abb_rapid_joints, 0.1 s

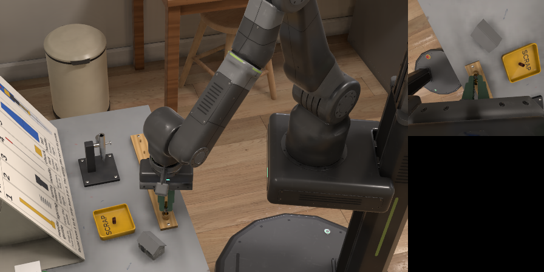R joints -45 37 101 0 43 -50, 404 258 851, 0 0 -100, 100 9 0, 7. Torso joints 419. Camera 308 1238 1991, 2 -73 -69, -100 -7 5
MoveAbsJ [-45.5,36.7,100.6,0.1,42.6,-49.5], vmax, fine, tool0;
g_MoveTo 6.6;
Set_torso [418.6];

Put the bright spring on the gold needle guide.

MoveAbsJ [-45.4,37.7,100.9,0.1,41.3,-49.6], vmax, fine, tool0;
g_MoveTo 0.0;
